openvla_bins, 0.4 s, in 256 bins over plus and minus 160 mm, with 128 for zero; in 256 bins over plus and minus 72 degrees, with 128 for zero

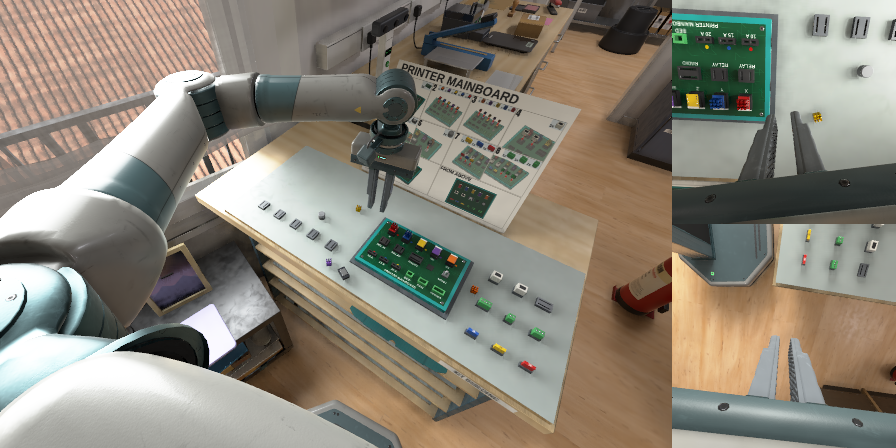R 433 188 280, 0 63 77, 58 -63 52, 13. L 98 -48 689, 0 63 78, -91 -32 26, 19. Base. Camera 1425, 0 -63 -78

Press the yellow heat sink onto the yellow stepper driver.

128 128 128 128 128 128 26 111 126 153 128 124 123 38 128 128 128
